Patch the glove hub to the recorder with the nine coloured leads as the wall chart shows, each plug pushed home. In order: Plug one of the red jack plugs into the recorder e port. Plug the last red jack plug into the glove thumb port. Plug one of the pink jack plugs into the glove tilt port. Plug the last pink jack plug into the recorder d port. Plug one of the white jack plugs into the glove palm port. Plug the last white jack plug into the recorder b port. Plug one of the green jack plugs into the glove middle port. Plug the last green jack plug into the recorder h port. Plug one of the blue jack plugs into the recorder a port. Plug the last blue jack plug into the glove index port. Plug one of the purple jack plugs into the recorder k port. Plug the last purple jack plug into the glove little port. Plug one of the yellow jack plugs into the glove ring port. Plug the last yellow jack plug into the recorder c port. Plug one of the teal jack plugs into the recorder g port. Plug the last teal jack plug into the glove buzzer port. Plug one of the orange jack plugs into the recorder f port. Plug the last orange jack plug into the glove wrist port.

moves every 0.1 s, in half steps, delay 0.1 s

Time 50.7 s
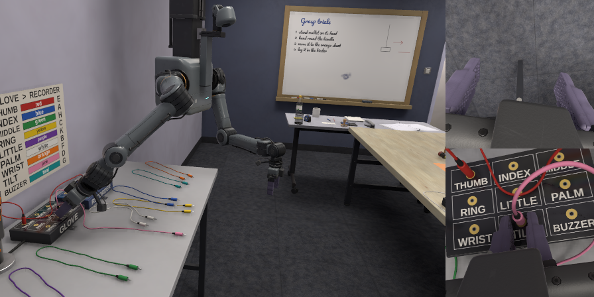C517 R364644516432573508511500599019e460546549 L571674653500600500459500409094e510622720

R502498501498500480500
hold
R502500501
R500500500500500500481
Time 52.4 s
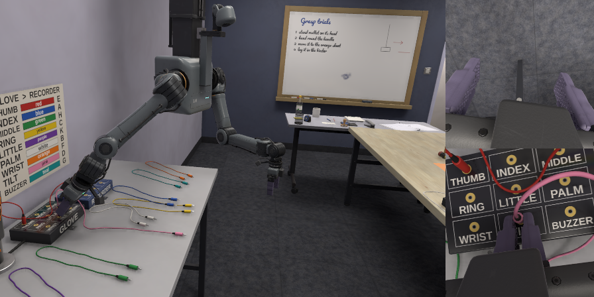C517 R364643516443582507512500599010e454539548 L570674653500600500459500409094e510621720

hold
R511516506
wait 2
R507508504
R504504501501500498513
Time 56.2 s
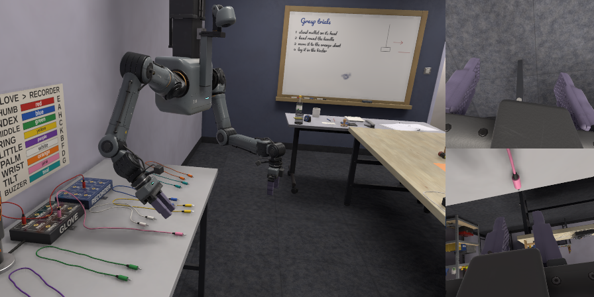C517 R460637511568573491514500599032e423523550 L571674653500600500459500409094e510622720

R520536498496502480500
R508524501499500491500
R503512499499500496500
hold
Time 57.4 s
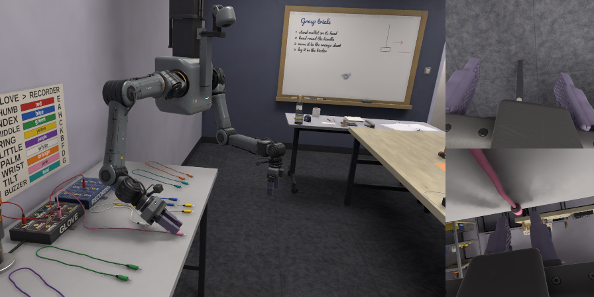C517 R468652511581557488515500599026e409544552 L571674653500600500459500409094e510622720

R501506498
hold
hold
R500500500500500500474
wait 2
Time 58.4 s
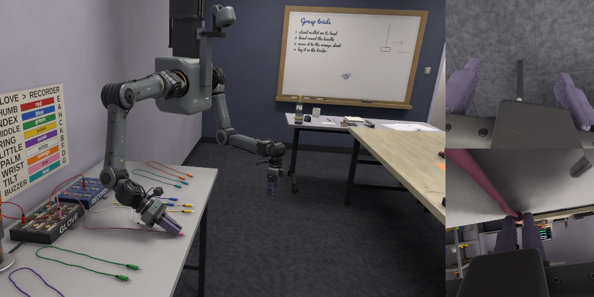C517 R468654510581557488515500599011e408546552 L571674653500600500459500409094e510622720

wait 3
R497486501501500504500
R492470504501500509500
R478448509503500518500
R460434520504500527500e571384494
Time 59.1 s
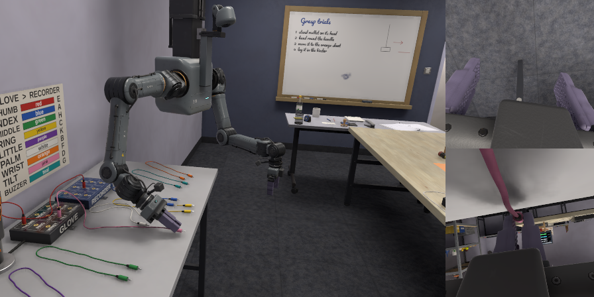C517 R466649511578561488515500599011e411540551 L571674653500600500459500409094e510622720

R442432529504498533500
R429436535506498534500
R419444541508500534500
R417450542508500534500
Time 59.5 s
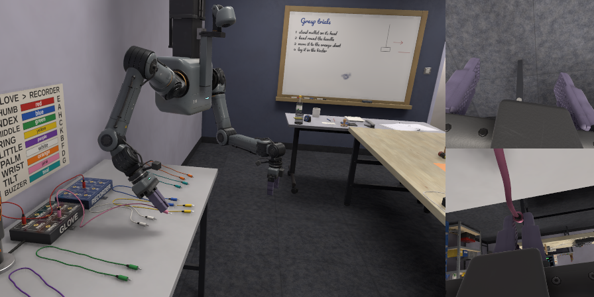C517 R455636517563577490514501599011e428516552 L571674653500600500459500409094e510622720

R414456543505498535500
R409460546505498535500
R406464547507498536500e551462523
R404468548507498536500
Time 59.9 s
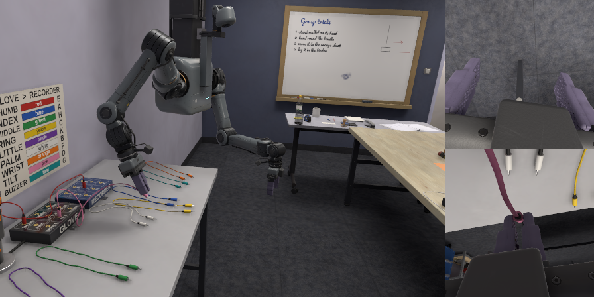C517 R433625527538592494514501599011e442502557 L571674653500600500459500409094e510622720

R404470548507498536500
R401474549505500535500
R401478549505500535500
R399482549507498536500e533510503
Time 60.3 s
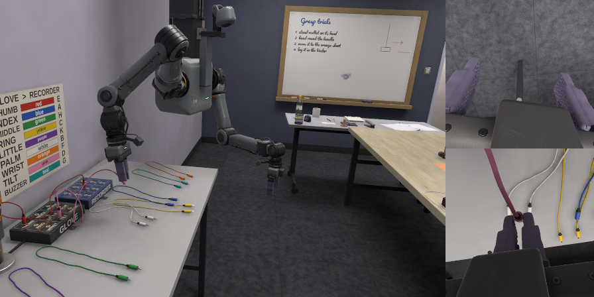C517 R412618538512599497514501599011e453498561 L571674653500600500459500409094e510622720

R399488549508498534500
R399492549505500535500
R399498551505500535500
R401506549505500535500
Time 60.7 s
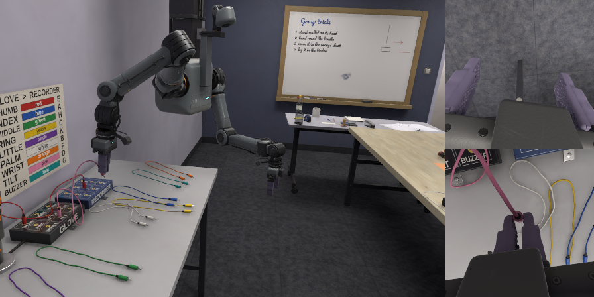C517 R392616547489599501512500599011e459502560 L571674653500600500459500409094e510622720

R402520547503500535500e497550476
R407532545503498535500e488556473
R417550540505498535500e484564472
R432564532505500535500
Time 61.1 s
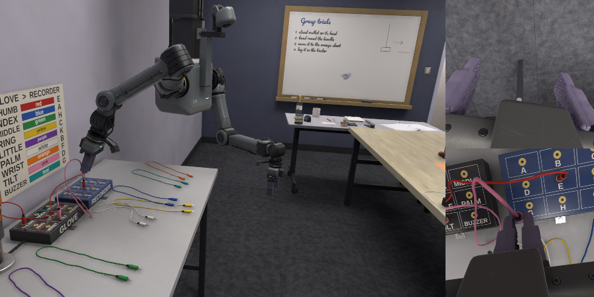C517 R368621559460592505512500599011e459513555 L571674653500600500459500409094e510622720

R455570521503500528500
R475566511501500522500
R491550503
R500530500
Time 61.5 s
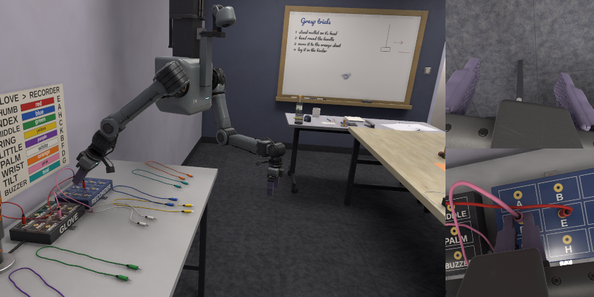C517 R359635563443582507512500599011e456527550 L571674653500600500459500409094e510622720

R503516499
hold
hold
hold
R500504500
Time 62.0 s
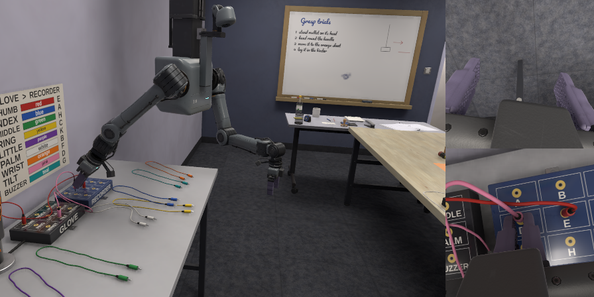C517 R359638563443582507512500599011e454530549 L571674653500600500459500409094e510622720

R500508500
R500510500
R501510498
R501510498
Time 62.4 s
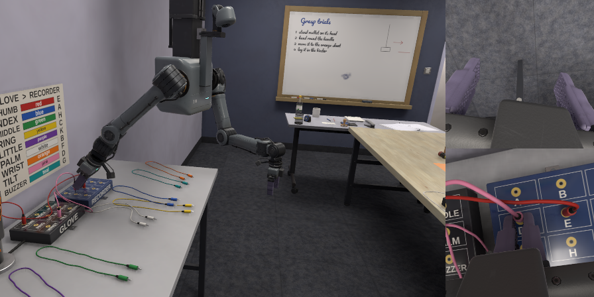C517 R359640563443582507512500599011e453531549 L571674653500600500459500409094e510622720

R500512500
R500512500
R502514501
R504516501
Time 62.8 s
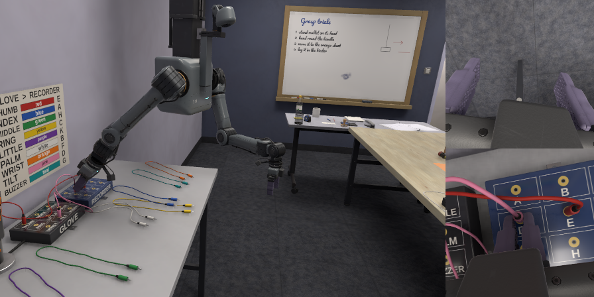C517 R360642563443582507512500599011e452532548 L571674653500600500459500409094e510622720

R508518503499500496500
R511518504
R513520504500500494500
R513520504
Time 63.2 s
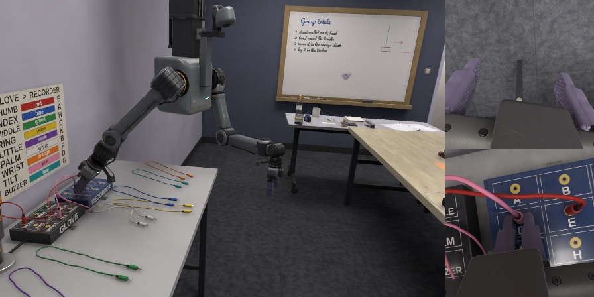C517 R360644563443582506512500599011e452533548 L570674653500600500459500409094e510622720

hold
hold
R508508503501500496500
R506504502501500498512
R504504501
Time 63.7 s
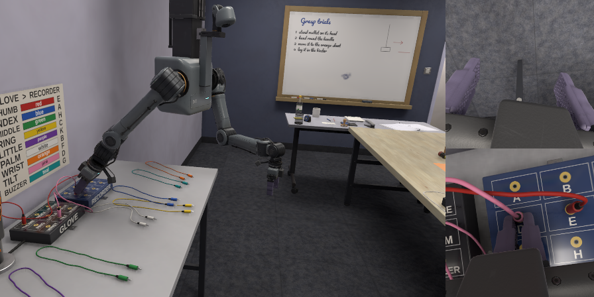C517 R360644563443582506511500599011e452533548 L570674653500600500459500409094e510622720

hold
hold
R500498500
R500486500
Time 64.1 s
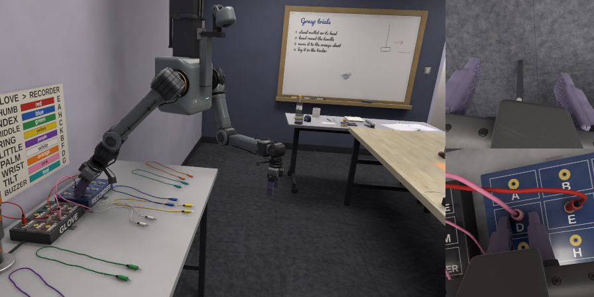C517 R361645563444582506511500599023e452533548 L571674653500600500459500409094e510622720

R503474499499500502500e513480504
R508458496
R514442496499500497500
R521436494499502489500
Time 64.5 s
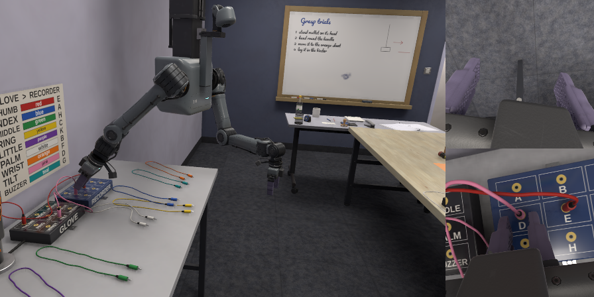C517 R362637563443582506511501599023e455529549 L571674653500600500459500409094e510622720

R528436491498504480503
R536440487497504472500
R544446483496504467504
R551452479495504465500
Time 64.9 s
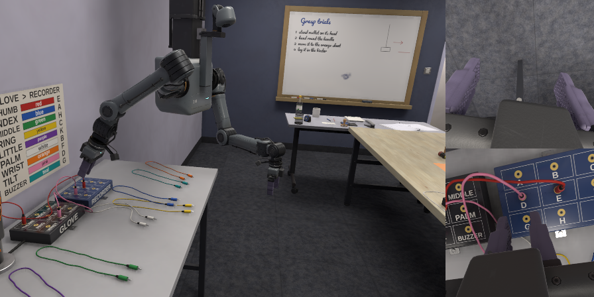C517 R369624560458591505514501599027e459518553 L571674653500600500459500409094e510622720

R558460473495506465500e480438521
R563470468495506465500e479446520
R568482466495506465504e478458516
R571494465495504465500e472470509
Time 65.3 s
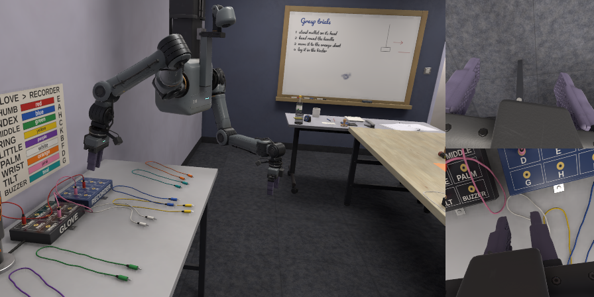C517 R380616555480598503517501598027e456505558 L571674653500600500459500409094e510622720

R572504461492504466500e464474507
R570514460492506466500e454480504
R570520462493506464500
R567524463492504466500
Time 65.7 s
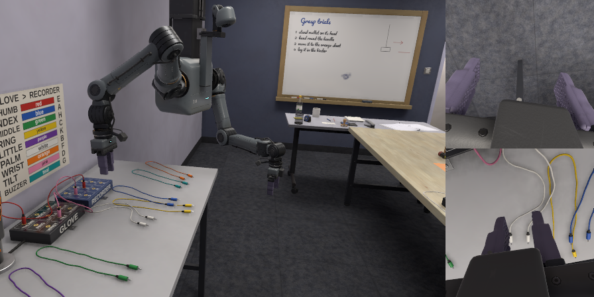C517 R398617546509600498522500598031e449499559 L571674653500600500459500409094e510622720

R565528465492504466500
R563534464491506465500
R560536465490506467500
R558538466490506467500
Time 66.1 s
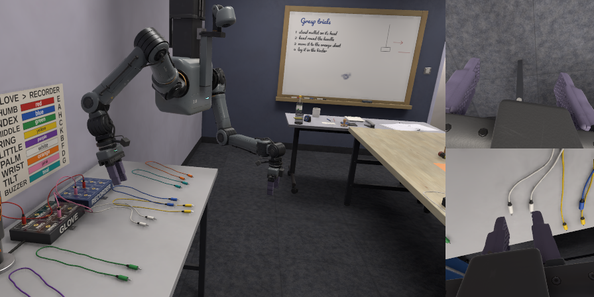C517 R411623539532594492525500597031e436501557 L571674653500600500459500409094e510622720

R556542466491504465500
R552546469491504465500e441564480
R550546470488506466500e447574482
R545548473488506466500
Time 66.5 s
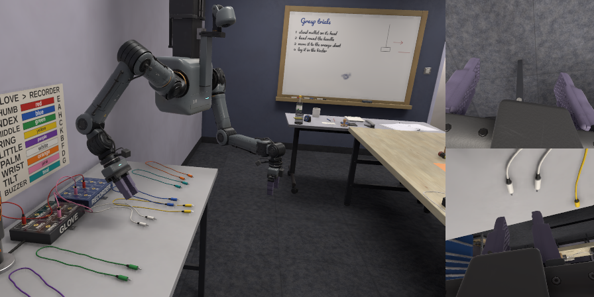C517 R424633530557581483529500596031e423512554 L571674653500600500459500409094e510622720

R540550475488506466500
R530548480489506469500
R521542486490504473500
R513530494493504483500
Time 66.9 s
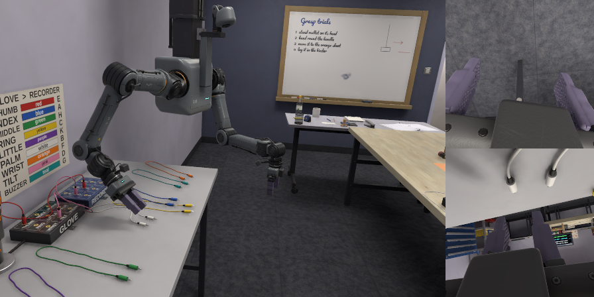C517 R433644525574563475533500594031e410530552 L571674653500600500459500409094e510622720

R504518499496502492500
R501508498
hold
hold
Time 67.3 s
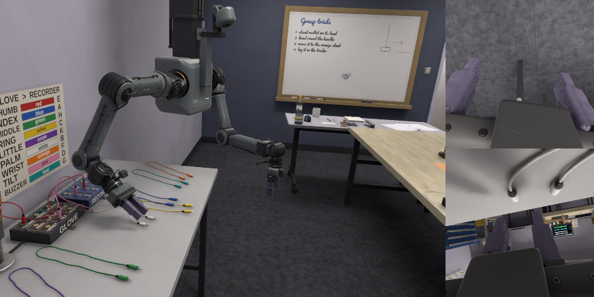C517 R434647525577558472534500594031e406539553 L571674653500600500459500409094e510622720

R499502502
R499502502500500500495
R500508500
R501518498501502498500
R501526498
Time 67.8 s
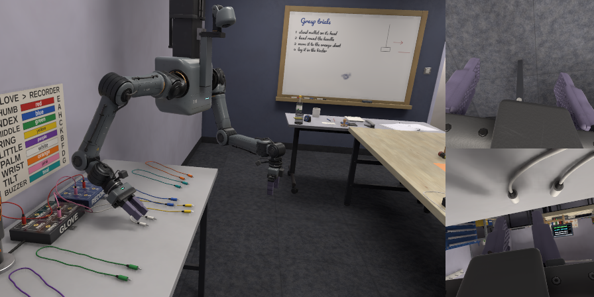C517 R434647525577558472534500594031e405540553 L571674653500600500459500409094e510622720

R498528499
R500522500
R501514498
hold
